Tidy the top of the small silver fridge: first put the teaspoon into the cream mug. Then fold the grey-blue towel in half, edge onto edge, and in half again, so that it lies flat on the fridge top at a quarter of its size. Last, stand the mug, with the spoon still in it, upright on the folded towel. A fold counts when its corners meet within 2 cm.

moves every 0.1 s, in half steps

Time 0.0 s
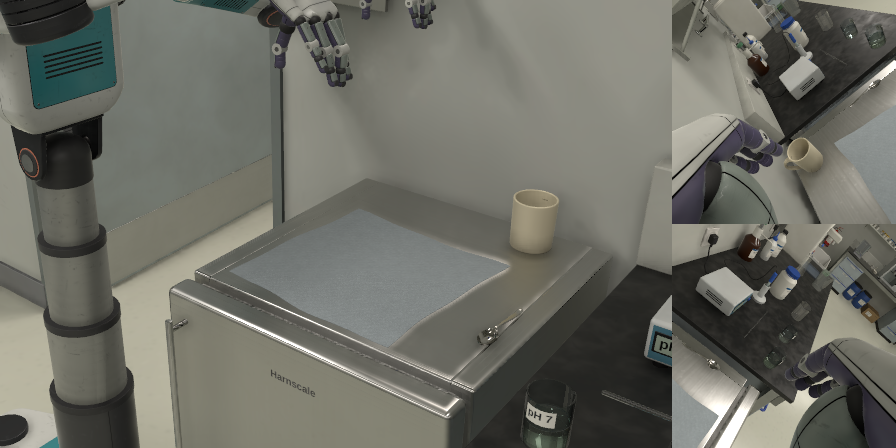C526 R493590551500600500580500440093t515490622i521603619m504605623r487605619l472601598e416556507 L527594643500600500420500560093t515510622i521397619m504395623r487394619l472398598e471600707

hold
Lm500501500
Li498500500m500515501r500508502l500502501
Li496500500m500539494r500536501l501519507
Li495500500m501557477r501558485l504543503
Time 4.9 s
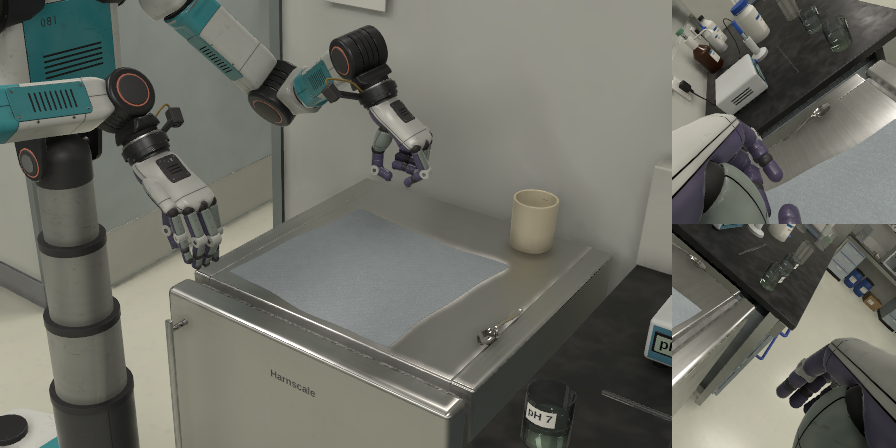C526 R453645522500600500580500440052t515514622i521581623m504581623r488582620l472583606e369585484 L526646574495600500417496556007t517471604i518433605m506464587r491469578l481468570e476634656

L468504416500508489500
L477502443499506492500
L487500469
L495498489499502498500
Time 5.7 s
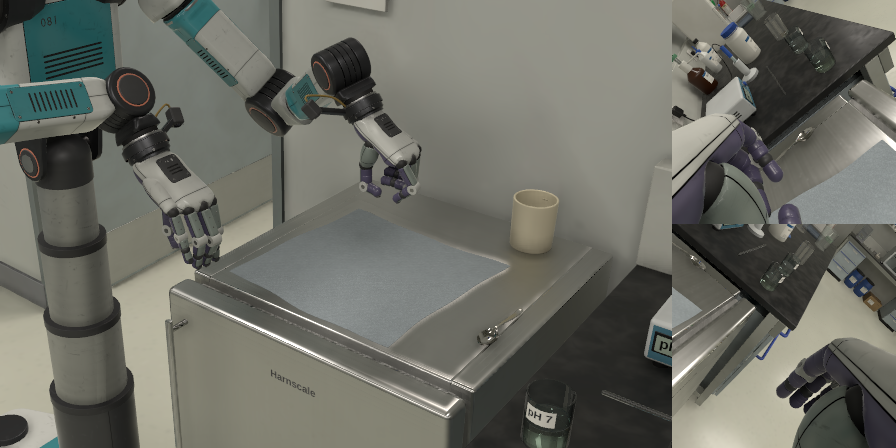C526 R453646522500600500580500440052t515514622i521581623m504581623r488582620l472583606e370585483 L522647563500600500420500560007t517471604i518433605m506464587r491469578l481468570e475636647

R500508500e498516501 L498506501e500506500
R500522500e496538502 L498520501e499524498
R500536500e496554500 L500538500e496542495
R496546502e494562500 L498548501e494550496
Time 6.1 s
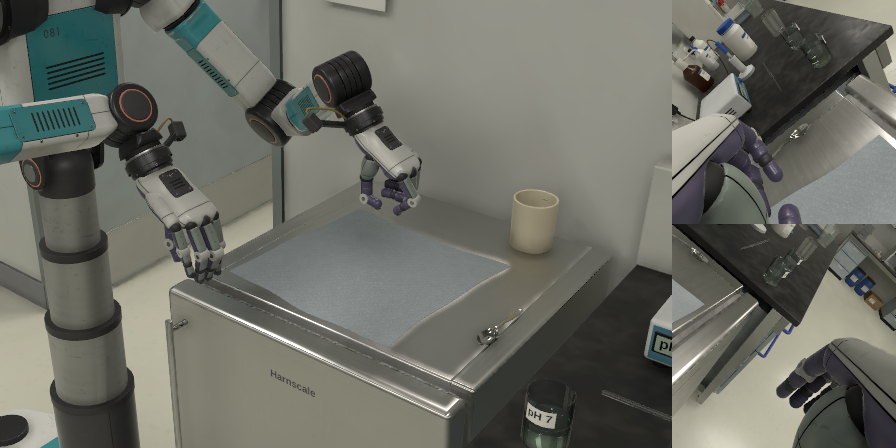C526 R453652521500600500580500439052t515514622i521581623m504581623r488582620l472583606e369593484 L522653563500600500420500560007t517471604i518433605m506464587r491469578l481468570e475640646

R494550502e494564502 L495550504e491552499
R499546503e498558501 L497546503e495548498
R503540501e502550499 L503542501e498544496
R504540500e502550499 L504540500e500544496
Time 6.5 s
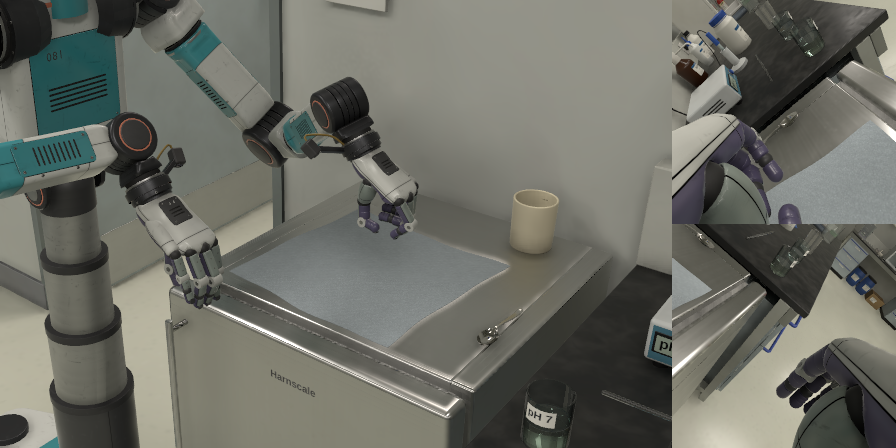C526 R453662521500600500580500440052t515514622i521581623m504581623r488582620l472583606e368605484 L522664563500600500420500560007t517471604i518433605m506464587r491469578l481468570e473651646

R502540499e502552499 L501540502e498546496
R498538501e500552500 L499538503e500546496
R498540501e499552498 L499538498e500546494
R497538499e497552499 L498536496e501546491
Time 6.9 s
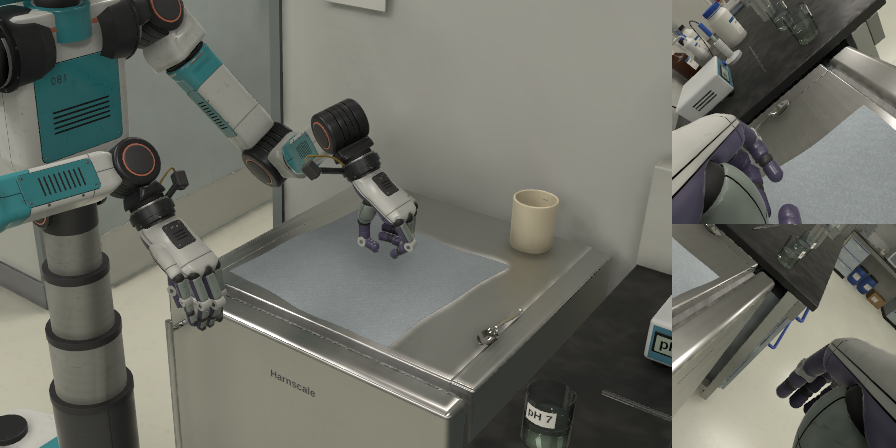C526 R453671522500600500580500440052t515514622i521581623m504581623r488582620l472583606e369617484 L522673564500600500420500560007t517471604i518433605m506464587r491469578l481468570e473661645

R497528499e498548496 L497526499e503544490
Re499530498 L498512501e503526492
L500502500e500508496
hold
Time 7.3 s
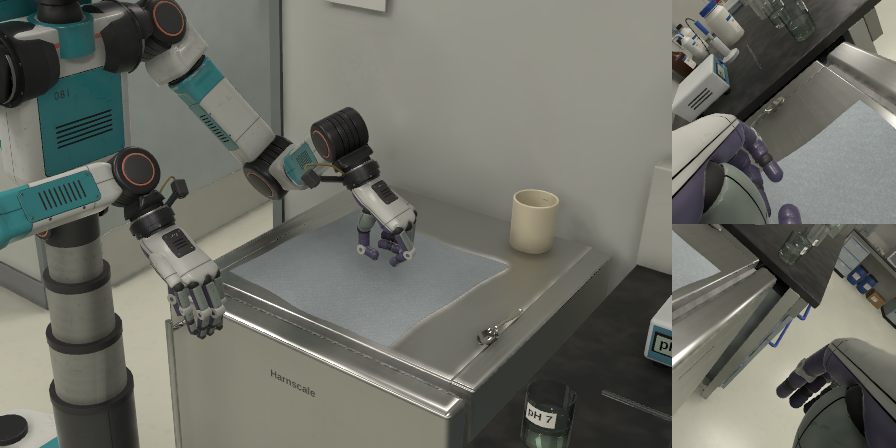C526 R453673521500600500580500440052t515514622i521581623m504581623r488582620l472583606e368623483 L522675563500600500420500560007t517471604i518433605m506464587r491469578l481468570e474667644

hold
hold
L517492495
L538482487499500498500
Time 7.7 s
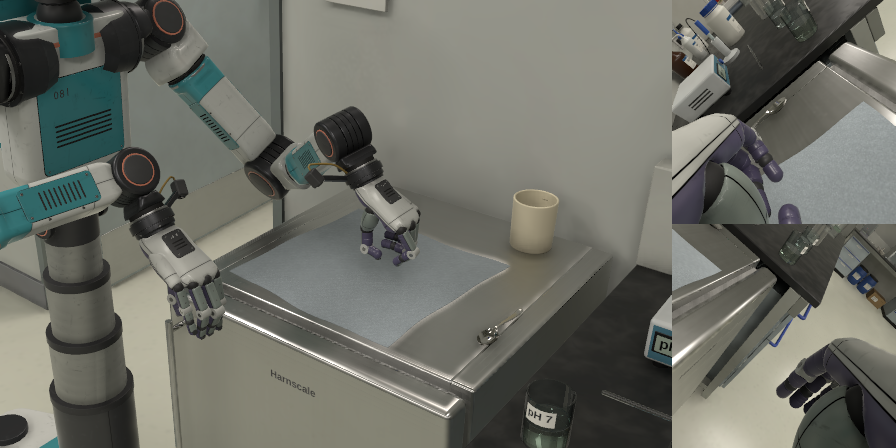C526 R453673522500600500580500440052t515514622i521581623m504581623r488582620l472583606e368623484 L525674563500600500420500560007t517471604i518433605m506464587r491469578l481468570e474667643

L562470477497500497500
L580464469497500497500
L590456467497500497500
L594456466498500494500
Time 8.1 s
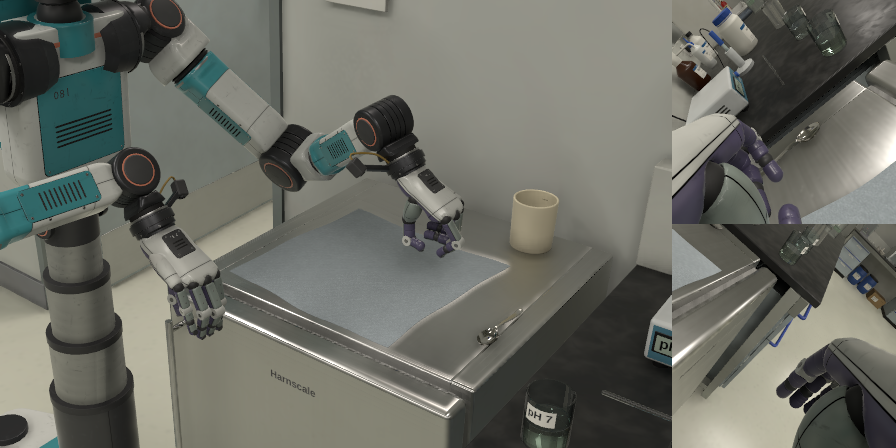C526 R453674522500600500580500440052t515514622i521581623m504581623r488582620l472583606e368623484 L542666556502600498420503560007t517471604i518433605m506464587r491469578l481468570e482658634

L596464465497498493500
L592480467
L585508470496500495500
L574536474
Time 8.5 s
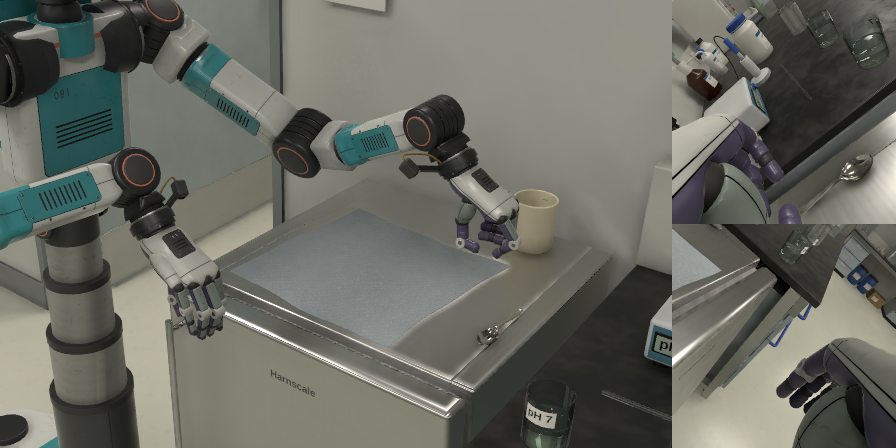C526 R453674522500600500580500440052t515514622i521581623m504581623r488582620l472583606e368623483 L562664548505600496420506560007t517471604i518433605m506464587r491469578l481468570e489647624

L555560482
L538570487498500496500
L526566489
L519550492
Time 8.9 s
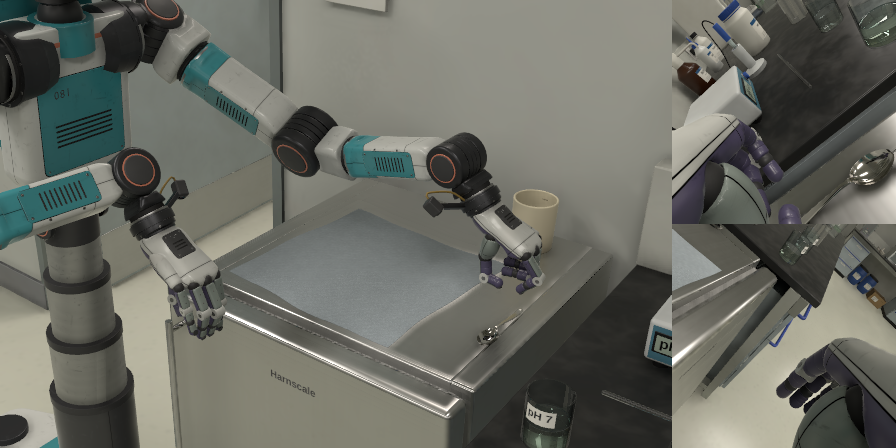C526 R453674522500600500580500440052t515514622i521581623m504581623r488582620l472583606e368623483 L570678545506600496420507560007t517471604i518433605m506464587r491469578l481468570e489644618

L509528496
R499500498
R498500501 L500500504
L498498505
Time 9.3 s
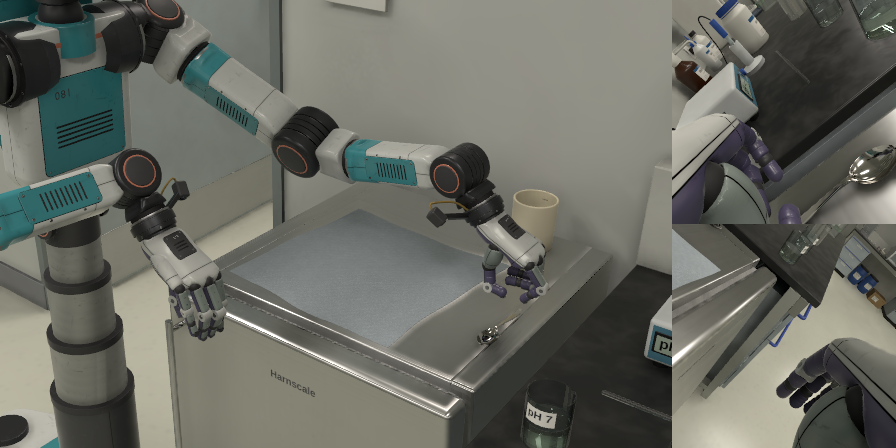C526 R453674521500600500580500440052t515514622i521581623m504581623r488582620l472583606e368623483 L571681545506600496420508559007t517471604i518433605m506464587r491469578l481468570e489643617

hold
hold
hold
L500500494
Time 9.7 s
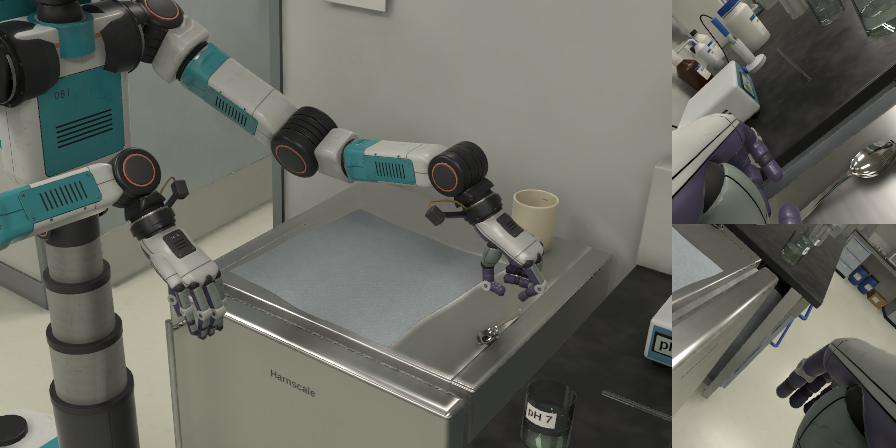C526 R453674522500600500580500440052t515514622i521581623m504581623r488582620l472583606e369624483 L571680546506600495420508559007t517471604i518433605m506464587r491469578l481468570e489644618

L498508494
L497522497
R501498502 L499534503500498500500
L500538506
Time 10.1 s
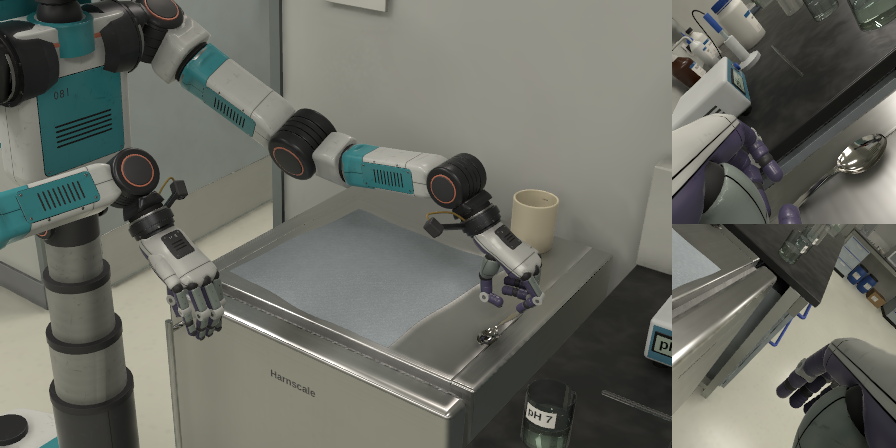C526 R452674521500600500580500440052t515514622i521581623m504581623r488582620l472583606e368623484 L571685545506600496420508559007t517471604i518433605m506464587r491469578l481468570e488644617

L498532505
L496524502
L498514501
L500506500
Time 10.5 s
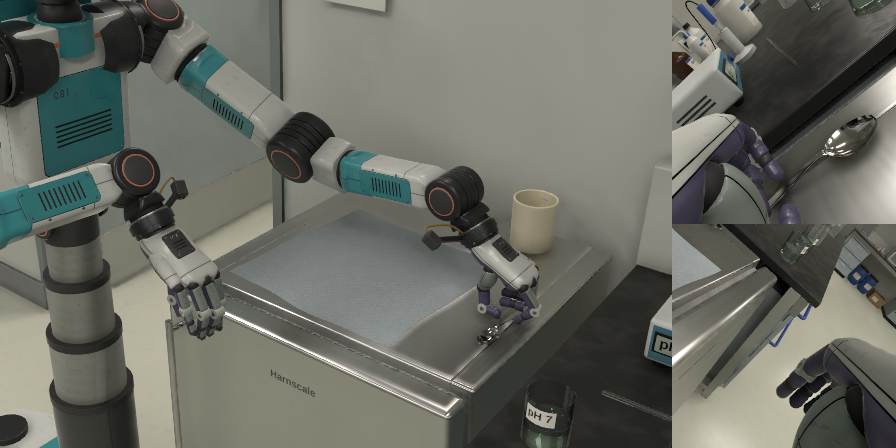C526 R453674521500600500580500440052t515514622i521581623m504581623r488582620l472583606e368623483 L570691546506600495420508559007t517471604i518433605m506464587r491469578l481468570e487646617

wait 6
L500502500
L500504500
R501500502
L498504501500498500500
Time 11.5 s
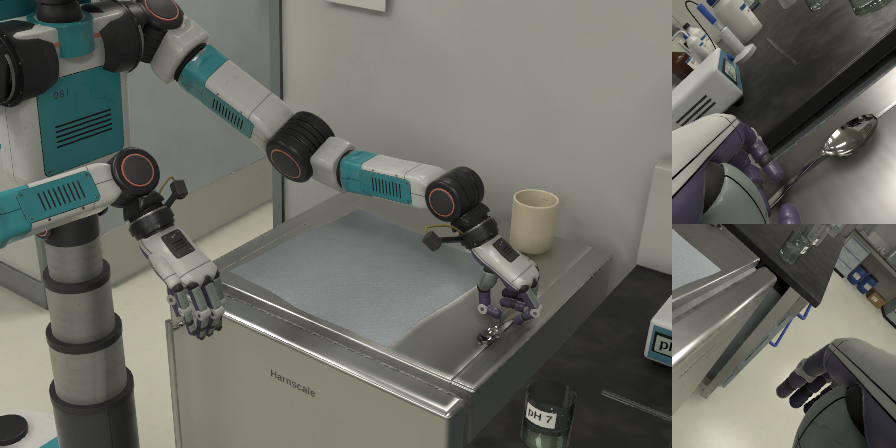C526 R452674522500600500580500440052t515514622i521581623m504581623r488582620l472583606e368623483 L570691546506600495420508559007t517471604i518433605m506464587r491469578l481468570e487646617

hold
hold
L500504500t501499500i500501500
Lt501495501i501504500
Li500504500
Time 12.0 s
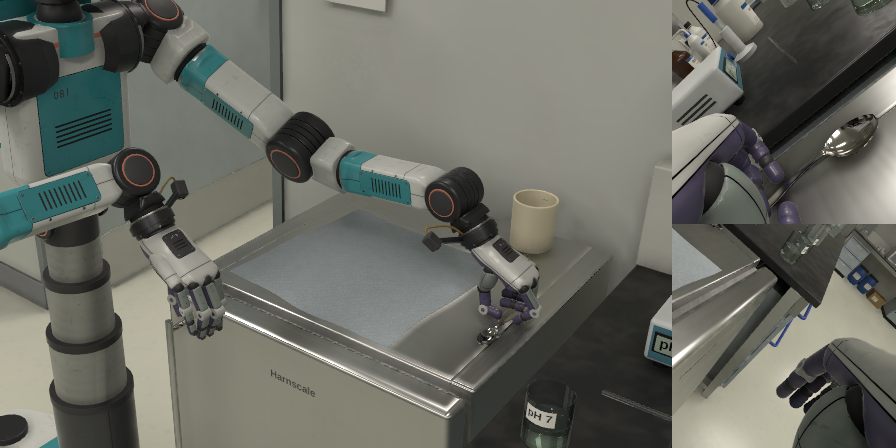C526 R453674522500600500580500440052t515514622i521581623m504581623r488582620l472583606e368624484 L570691546506600496419508558003t517468604i518436605m506464587r491469578l481468570e487646616

Lt500496500i500505499
Lt500498500i500505499
Li501505499
Lt500498500i501505499
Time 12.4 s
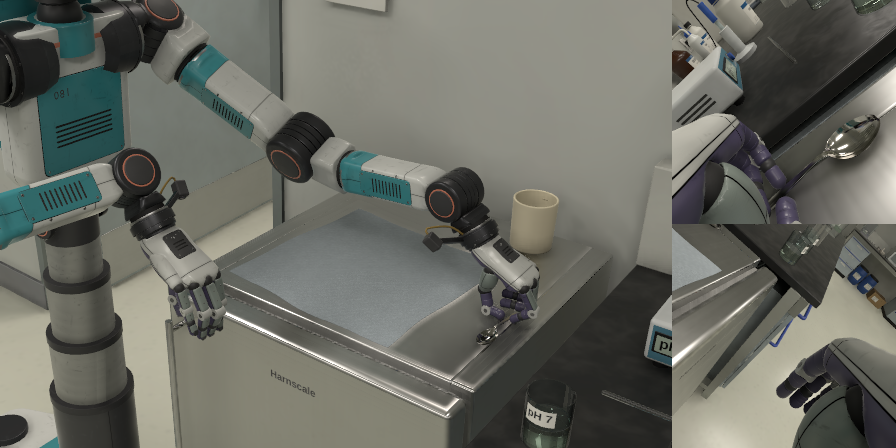C526 R453674522500600500580500440052t515514622i521581623m504581623r488582620l472583606e368624483 L571691546506600496419508558000t517465603i519442604m506464587r491469578l481468570e487646616

Lt500497501i501505499
Lt500497501i501504499
Lt500500501i500501499
Lt501499498i500502498m500501498r500501498l501500499
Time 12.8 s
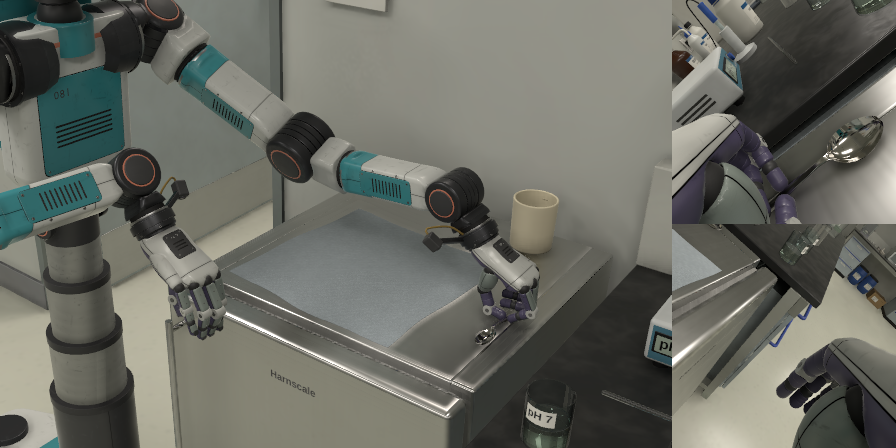C526 R453674522500600500580500440052t515514622i521581623m504581623r488582620l472583606e369624483 L571691545506600495419508558000t517463604i520444603m506464587r491469578l481468570e487646616

Lt501498498i501503498m500502496r500501496l502501496
Lt501497498i501504498m500502496
R496498502 Lt500497499m500502496r500501496l502501496
R494498502 Lt500498500m500502496r500501496l501501496
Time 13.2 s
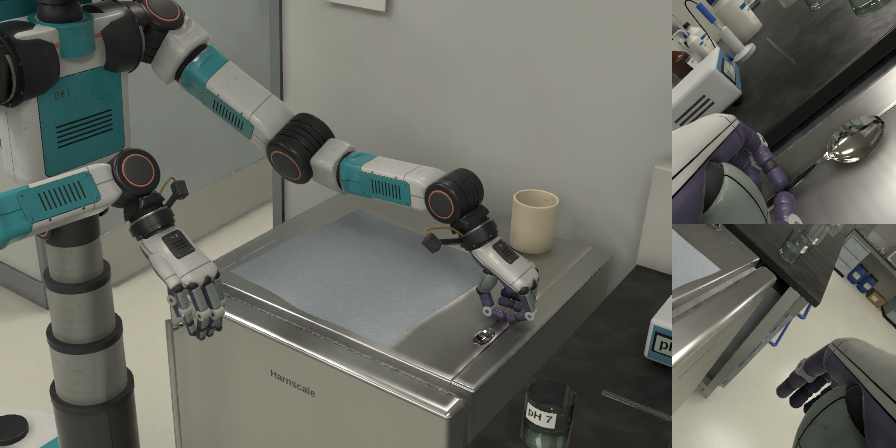C526 R452674521500600500580500439052t515514622i521581623m504581623r488582620l472583606e368623483 L570691545506600495419508559000t518462603i520445603m507466582r491470574l483469565e487646616

Lm500501496r500501496l501501496
L503502501500500500500m500501496r500501496l501500497
L503502501m500501496r500501496l501500498
Lm500501496r500501496l501499498
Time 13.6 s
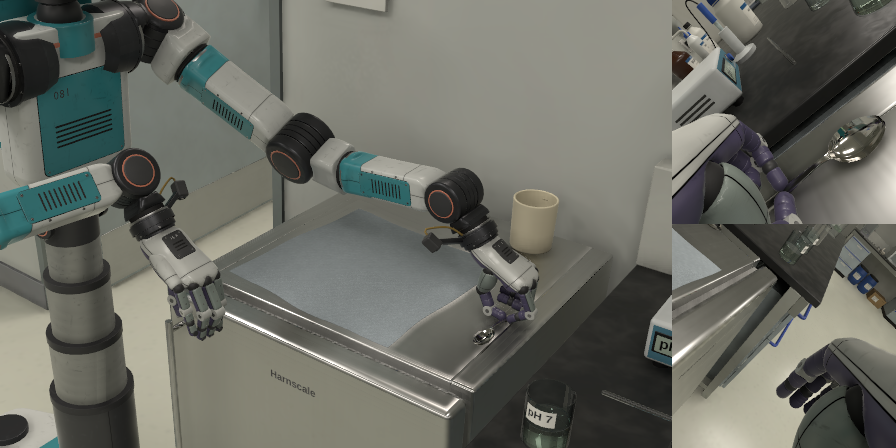C526 R453674521500600500580500440052t515514622i521581623m504581623r488582620l472583606e368624484 L570691545506600495419508558000t518462603i520445603m507468577r492471570l484470561e487646616

L501500502
L501494502m500500498r500500496l500499499
L498486496
R498500501 L499478498m500499498
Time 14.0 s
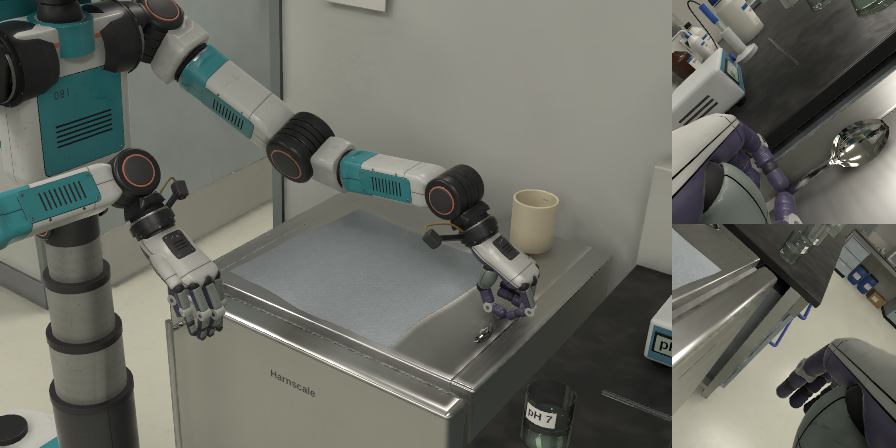C526 R453674521500600500580500440052t515514622i521581623m504581623r488582620l472583606e368623483 L570689546506600495419508559000t518462603i520446602m507468574r492471567l483469559e487646617

R499498503 L500472500t500497498i500504498r500500497
L501458502504500500500t500496498
L502444504510500503500i500503499
L501434508513500501500r500499498
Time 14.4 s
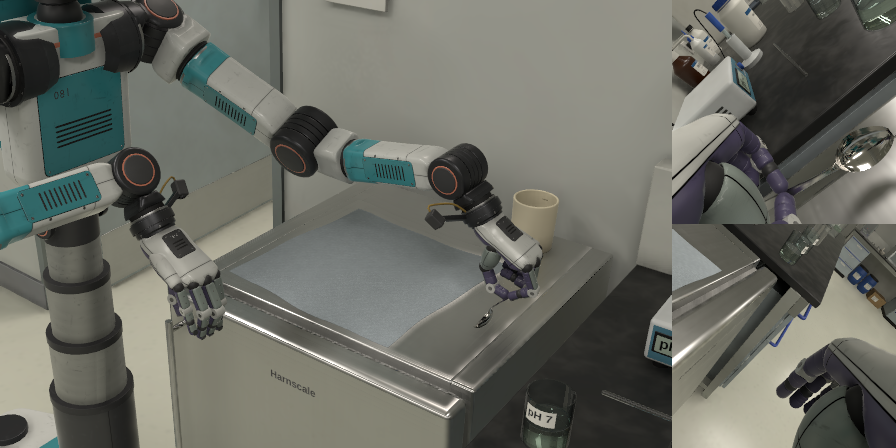C526 R453674522500600500580500440052t515514622i521581623m504581623r488582620l472583606e368623484 L571680546505600500419504559000t517462604i520448602m507467573r492471566l483469558e489643616

L503428512516500498500t500495497
L505424517519498494500
L508422525521498489500
L511420532526500485500
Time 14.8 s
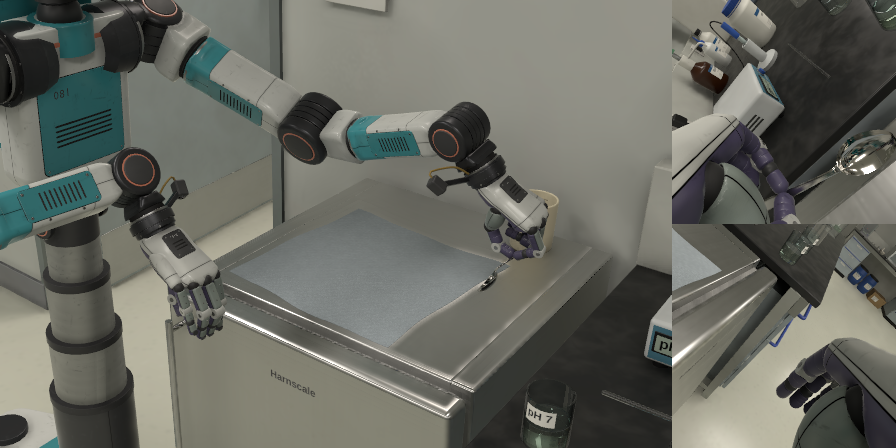C526 R453674522500600500580500440052t515514622i521581623m504581623r488582620l472583606e368623484 L572663551512598515419501559000t517461604i520448602m507467573r492471566l483469558e492637616

L513420538529500482500
L514428546530500479500
L518438555530500479500
L523450566530500479500t501494496i500502500
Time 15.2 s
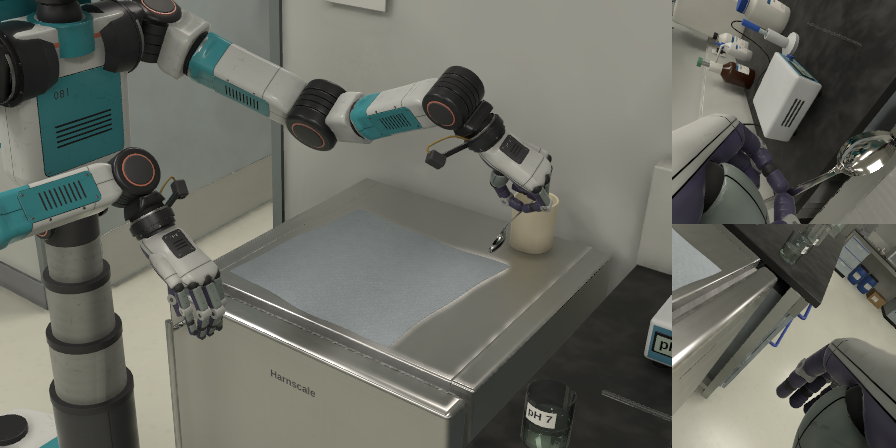C526 R453674522500600500580500440052t515514622i521581623m504581623r488582620l472583606e368623484 L577648563527589536419500559000t517461604i520448602m507467573r492471566l483469558e495632619

L526458574530500479500
L526468580530500479500e515496552
L528474584528500480500
L531482587528500480500
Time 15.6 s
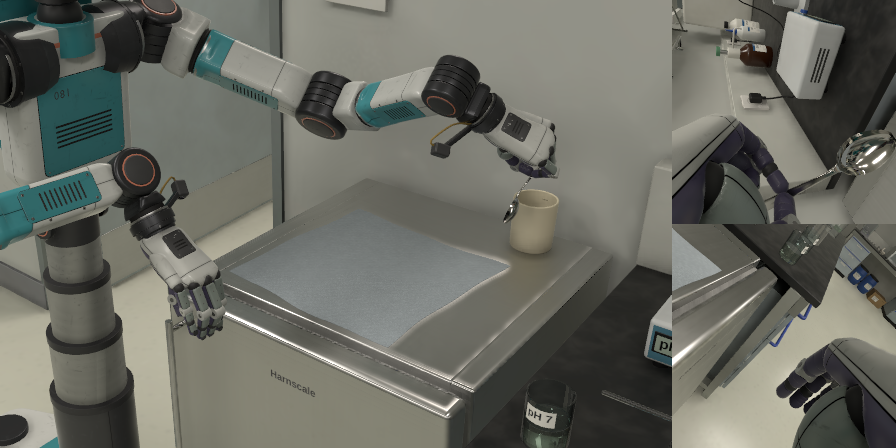C526 R453674522500600500580500440052t515514622i521581623m504581623r488582620l472583606e368624483 L584641581540574555419500559000t517461604i520448603m507467573r492471566l483469558e499631630

L531486587528500480500
R499500498 L529492587528500480500
L529498587528500480500
L530502589528500480500
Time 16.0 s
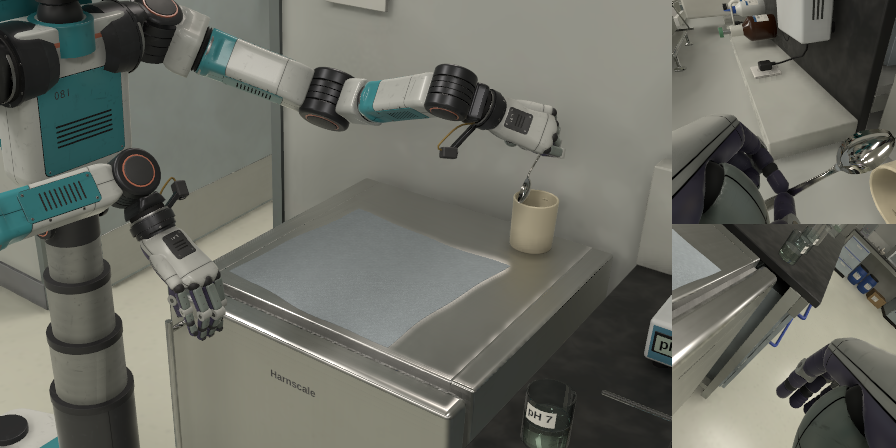C526 R453674521500600500580500440052t515514622i521581623m504581623r488582620l472583606e368624483 L591639600550553568419500559000t517461604i520447603m507467573r492471566l483469558e499632643

L528504586527500481500
L524504570522500485500
R497498503 L516504556517500489500
L505500533
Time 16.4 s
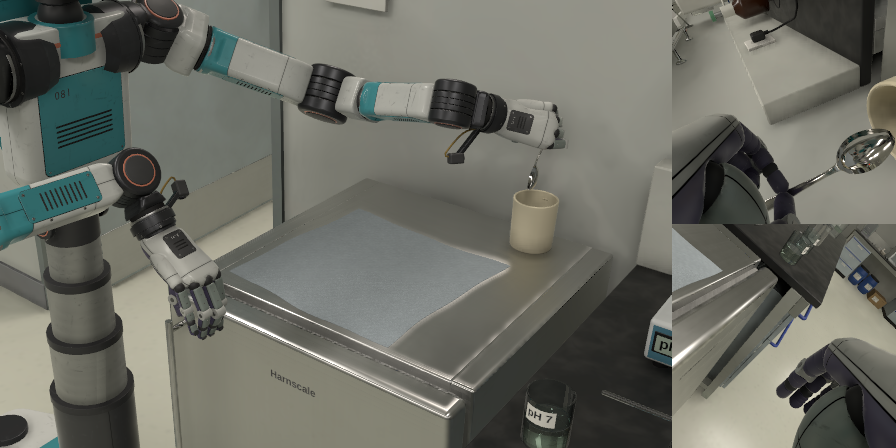C526 R453674522500600500580500440052t515514622i521581623m504581623r488582620l472583606e369624483 L596640616554537575419499559000t517461604i520447603m507467573r492471566l483469558e498634654

L501498508503500497500
L501498493
L501500493
hold
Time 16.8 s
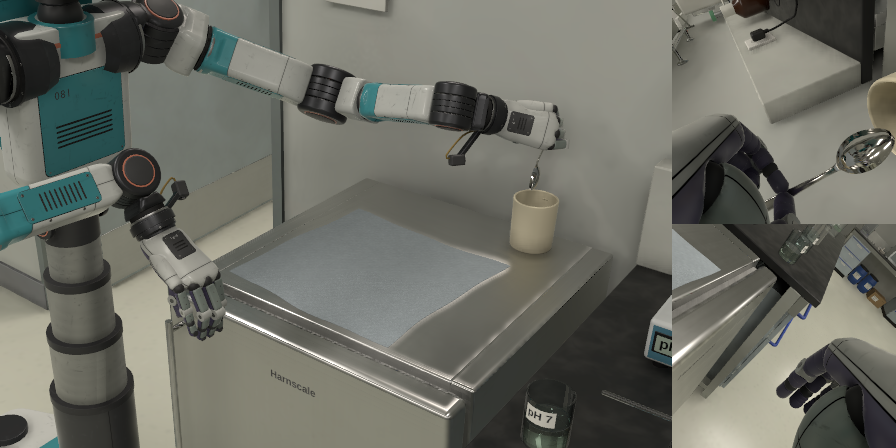C526 R453674521500600500580500439052t515514622i521581623m504581623r488582620l472583606e368623483 L596640615555536576419500559000t517461604i520447603m507467573r492471566l483469558e498634654

L496500502
L499516498
L500534496
R499500503 L498544494e495510498
